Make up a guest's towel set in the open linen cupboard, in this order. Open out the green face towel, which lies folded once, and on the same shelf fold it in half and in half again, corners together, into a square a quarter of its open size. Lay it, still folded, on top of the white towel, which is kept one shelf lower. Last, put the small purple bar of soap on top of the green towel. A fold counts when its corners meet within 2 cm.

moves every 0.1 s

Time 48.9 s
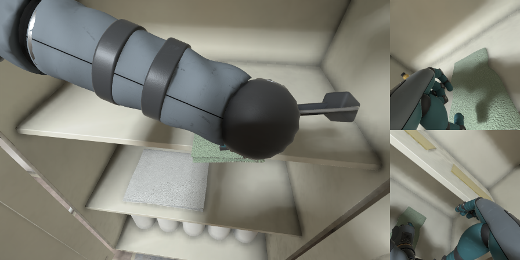C545 R512486289512594531519467592096t515488623i521606624m504606625r487607622l472604602e556485237 L507565320499595531509531405029t515483609i516423610m506457573r490460566l479461560e447511294

L496507483507515501500t500501500i500499500
L496506485506513501500t501496498i501504498m500500499r500499499l500500498
L496506487506511501500t501491498i502509497m500500497r500500497l501500497
L497504490505509500500t500502499i500498499m500500499r500500499l501500500e493498498
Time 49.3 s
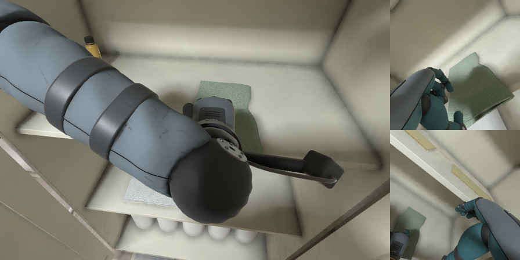C545 R512486289512594531519467592096t515488623i521606624m504606625r487607622l472604602e557485237 L506568314504592540491540409022t516479608i517427608m506456572r490460564l479461558e443511294

L498502494502505500500t500504499i499496499m500500502r500500502l500500502
Lr500500502l500500502
L500500499
hold
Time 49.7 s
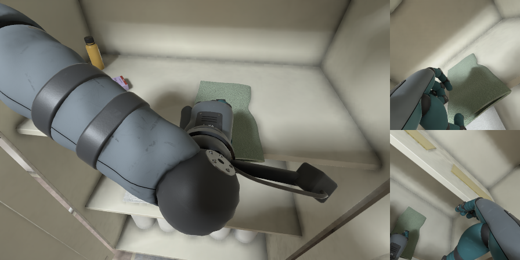C545 R512486289512594531519467592096t515488623i521606624m504606625r487607622l472604602e557485237 L506568314505591540488541409030t516484607i516422607m506457574r490460566l479461560e442510294

hold
L501507497
L501515496500501500500
L501518497
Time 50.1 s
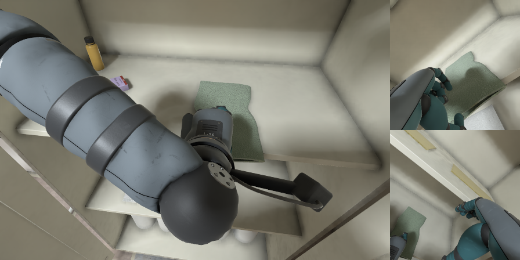C545 R512486289512594531519467592096t515488623i521606624m504606625r487607622l472604602e557485237 L506572313506591540488541409030t516484607i516422607m506457574r490460566l479461560e443512295

L501518499
L501515503
L501512507
L501506512
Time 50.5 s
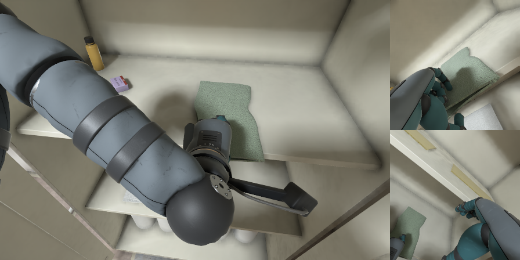C545 R512486289512594531519467592096t515488623i521606624m504606625r487607622l472604602e557485237 L507579315505591540488541409030t516484607i516422607m506457574r490460566l479461560e446516298

L501501515
L501495511
L501489505e494494496
L500488502e495492495
